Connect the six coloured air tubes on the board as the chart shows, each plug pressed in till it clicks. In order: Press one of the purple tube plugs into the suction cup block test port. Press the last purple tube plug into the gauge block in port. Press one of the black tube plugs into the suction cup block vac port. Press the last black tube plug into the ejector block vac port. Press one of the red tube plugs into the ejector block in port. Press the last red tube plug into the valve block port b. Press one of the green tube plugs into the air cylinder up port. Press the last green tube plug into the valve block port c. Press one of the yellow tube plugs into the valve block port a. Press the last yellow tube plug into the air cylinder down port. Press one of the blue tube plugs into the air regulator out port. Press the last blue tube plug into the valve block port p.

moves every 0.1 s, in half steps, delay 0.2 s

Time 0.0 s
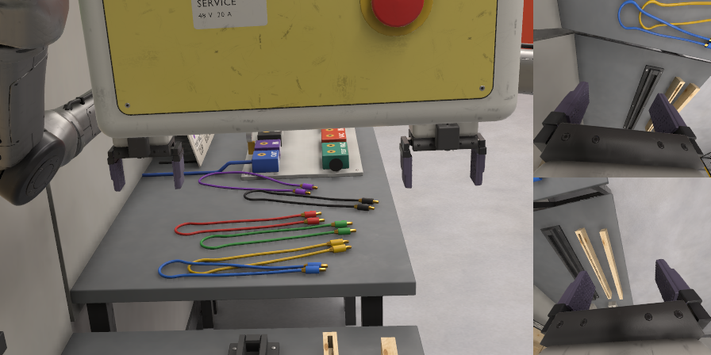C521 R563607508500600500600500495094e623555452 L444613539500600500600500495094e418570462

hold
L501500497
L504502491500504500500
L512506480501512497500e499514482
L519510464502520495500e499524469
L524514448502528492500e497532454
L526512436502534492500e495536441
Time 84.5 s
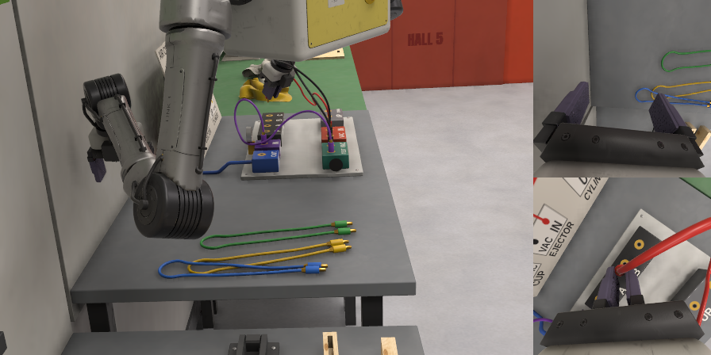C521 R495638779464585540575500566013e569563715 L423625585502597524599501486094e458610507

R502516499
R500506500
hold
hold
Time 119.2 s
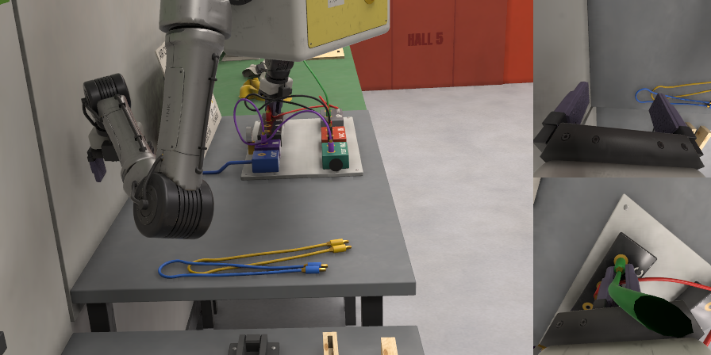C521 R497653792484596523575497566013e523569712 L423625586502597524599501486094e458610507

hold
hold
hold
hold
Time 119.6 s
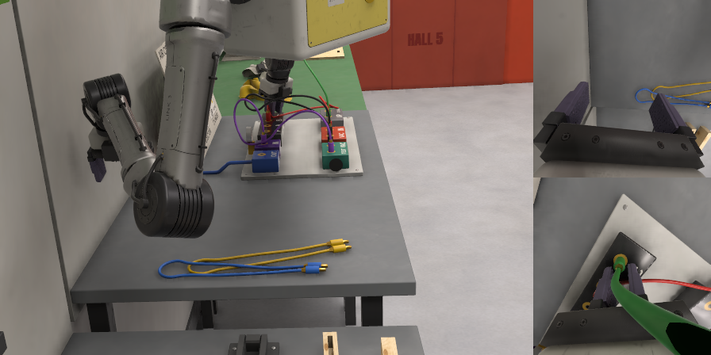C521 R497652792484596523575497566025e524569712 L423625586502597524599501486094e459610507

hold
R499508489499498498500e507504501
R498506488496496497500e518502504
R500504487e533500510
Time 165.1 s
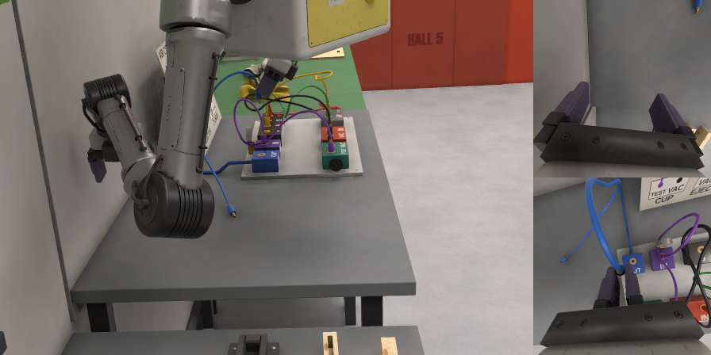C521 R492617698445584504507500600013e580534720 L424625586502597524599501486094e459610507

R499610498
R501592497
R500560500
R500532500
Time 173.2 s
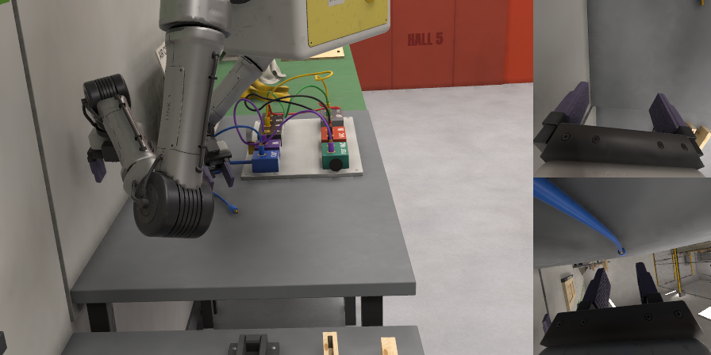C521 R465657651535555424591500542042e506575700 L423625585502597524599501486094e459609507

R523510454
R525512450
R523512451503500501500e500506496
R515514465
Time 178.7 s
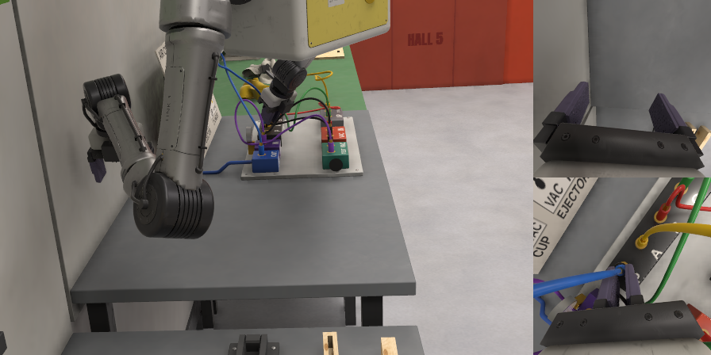C521 R493647751463583542575500566013e563546723 L423625585502597524599501486094e459610507

hold
hold
hold
hold
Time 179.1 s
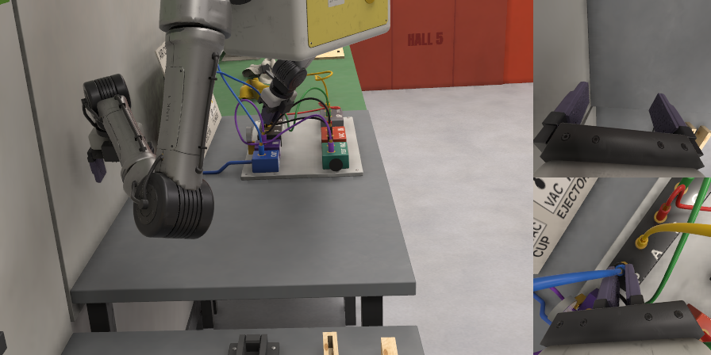C521 R493647751463583542575500566013e563546723 L423625585502597524599501486094e459610507

hold
hold
hold
hold
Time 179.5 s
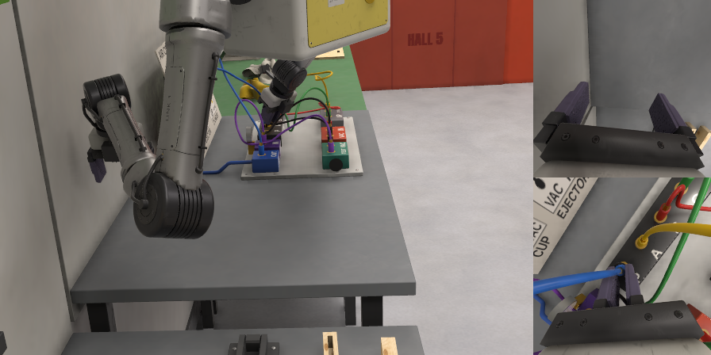C521 R493647751463583542575500566013e563546723 L423625585502597524599501486094e459610507

hold
hold
hold
hold
hold
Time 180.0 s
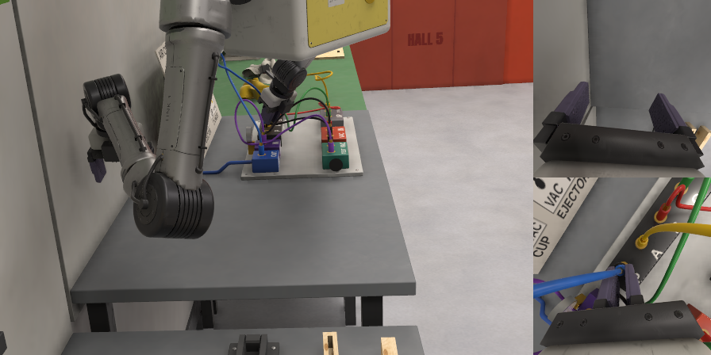C521 R493647751463583542575500566013e563546723 L423625585502597524599501486094e459610507

hold
hold
hold
hold
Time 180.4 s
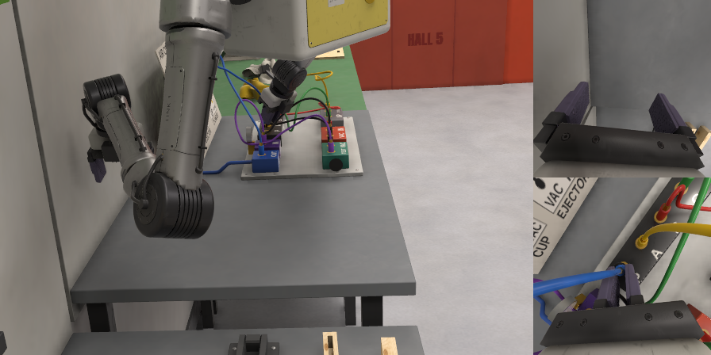C521 R493647751463583542575500566013e563546723 L423625585502597524599501486094e459610507

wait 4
R500492500
R500482500e502482504
R500462500
R499442498
R501424493
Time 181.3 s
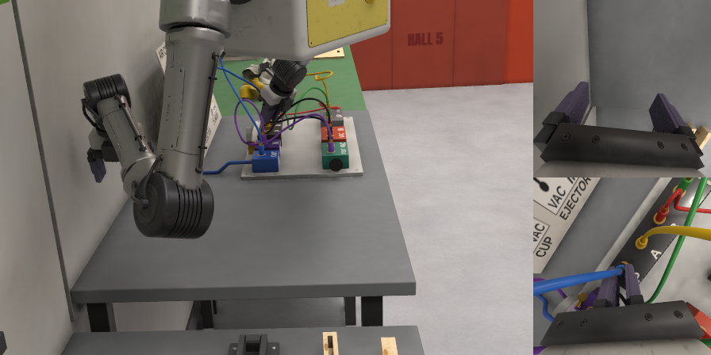C521 R493643751462583542575500567013e564543723 L423625585502597524599501486094e459610507

R500412487500496500500
R498412488500486500500
R500418491500478500500
R501430497500470500500
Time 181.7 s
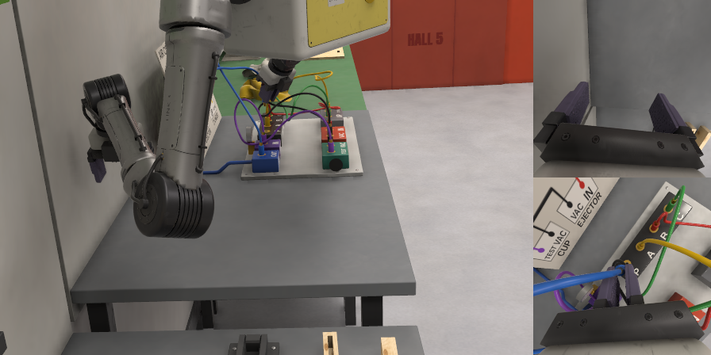C521 R493626749461583541572500569013e572534723 L423625585502597524599501486094e459610507

R501442502498466501500e539478488
R499458503498472501500e534490488
R501472502501480502500
R500488500
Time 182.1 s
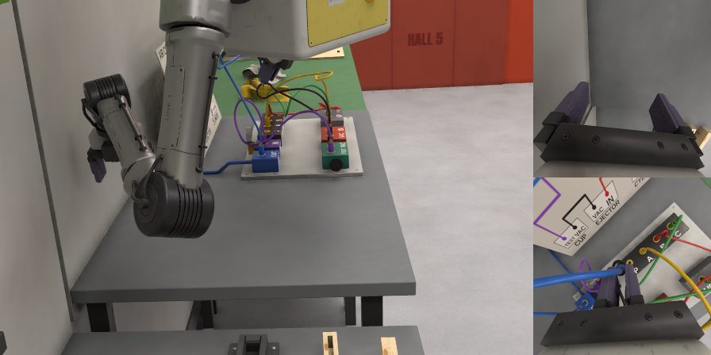C521 R494613749453583531556500583013e581529720 L423625586502597524599501486094e459609507

hold
hold
hold
hold
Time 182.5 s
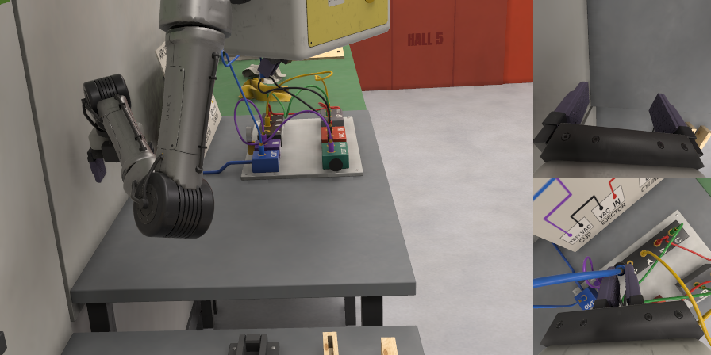C521 R493612749452582530552500585013e582528720 L423625585502597524599501486094e459610507

hold
hold
R505494497
R512490493
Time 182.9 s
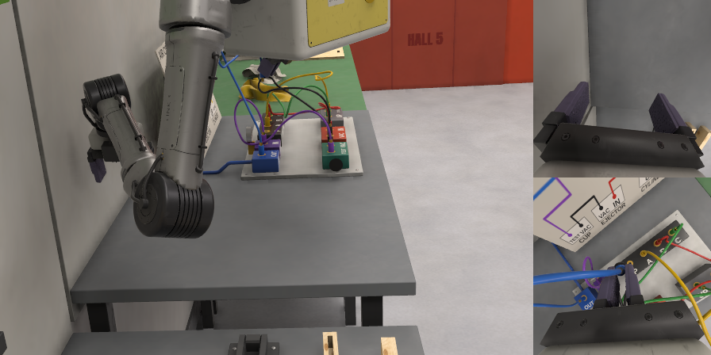C521 R494612749452582530552500585013e582528720 L423625585502597524599501486094e459610507

R521480489
R524468485
R518454488
R511448494
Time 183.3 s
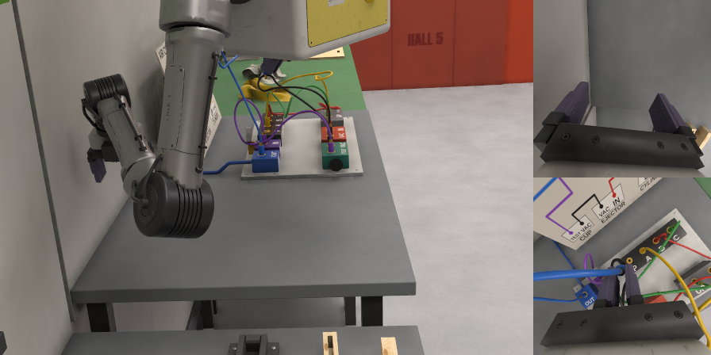C521 R497608747452582530553500585013e588528717 L423625585502597524599501486094e459610507

R505456497
R504468498
R502482499
hold
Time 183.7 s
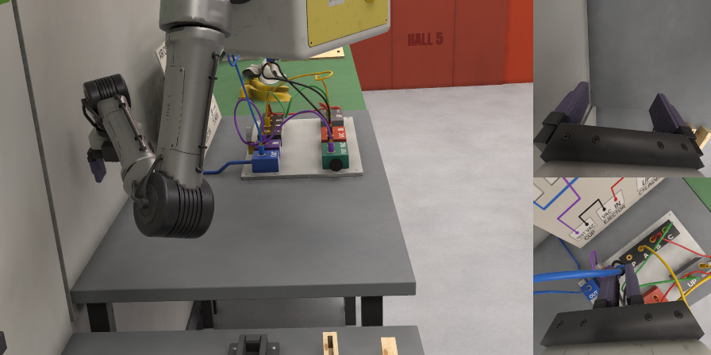C521 R499599746452582530552500585013e593526715 L423625585502597524599501486094e459610507

hold
hold
R500500500499500498500
hold
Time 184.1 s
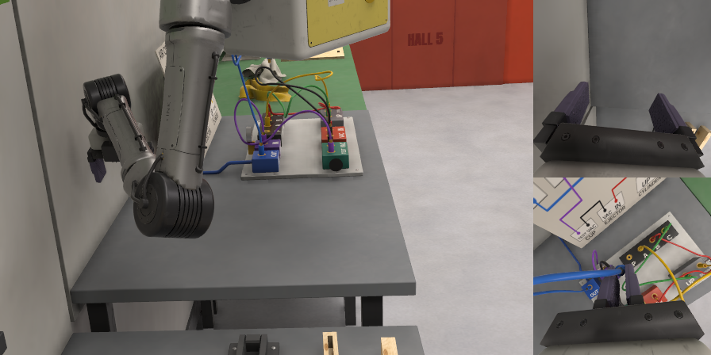C521 R499598746452582530552500585013e594526714 L423625585502597524599501486094e459610507

hold
hold
hold
hold
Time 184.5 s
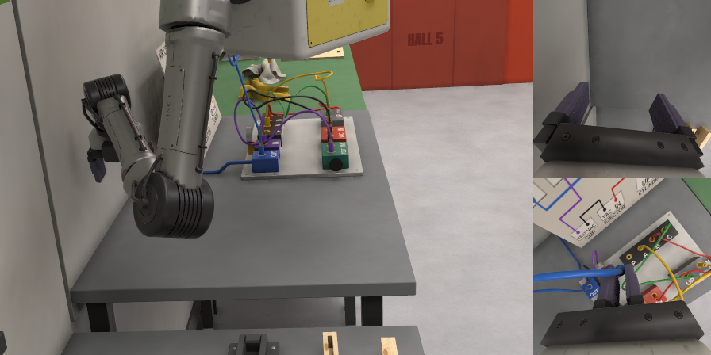C521 R499598746452583529552500585013e594526714 L423625585502597524599501486094e459610507

hold
hold
hold
hold
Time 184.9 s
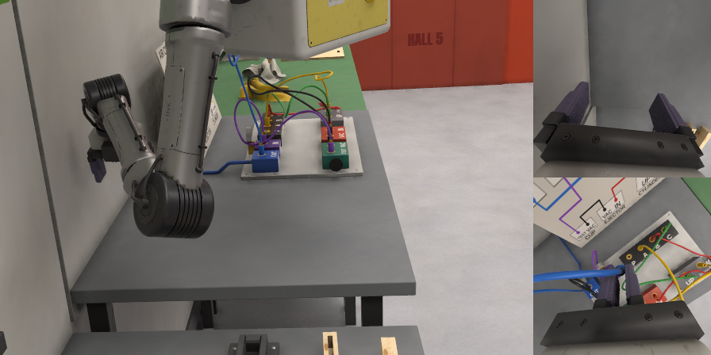C521 R499598746452583529552500585013e594526714 L423625585502597524599501486094e459610507

hold
hold
hold
hold
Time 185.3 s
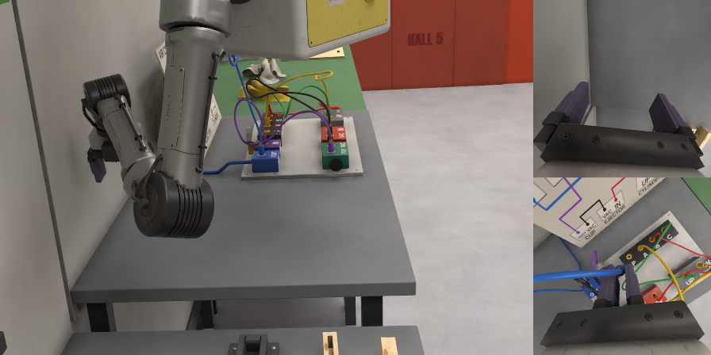C521 R499598746452583529552500585013e594526714 L423625585502597524599501486094e459610507

hold
hold
R491510512500504500500
R484522525500508500500
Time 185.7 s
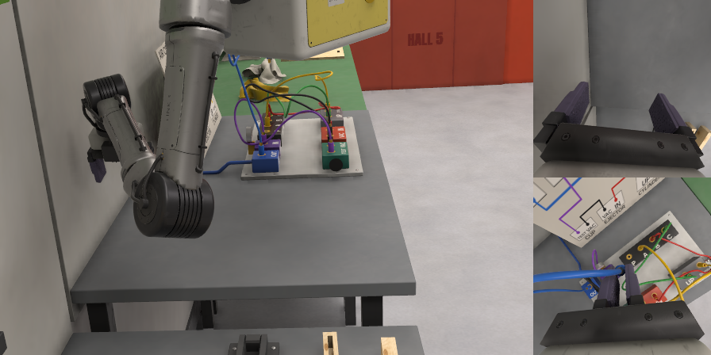C521 R499598746452583529552500585013e594526714 L423625585502597524599501486094e459610507

R476546536500512500500
R476568536500514500500
R483590523500510500500
R491604509500506500500e441528521
